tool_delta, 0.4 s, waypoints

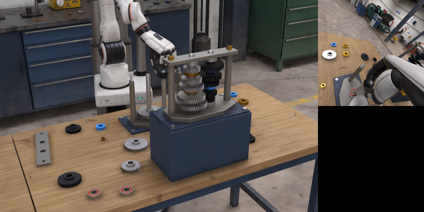R 5 653 1736, 0 100 0, 91 0 -41, 28, tips 22 40 176, 34 89 178, 9 91 178, -14 61 79, -31 59 72. Base. Camera 1676, -1 43 91, 100 2 0

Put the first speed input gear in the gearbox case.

R500500510500500500485t502526492i497486496m500486494r500500499l501500500 B500500500
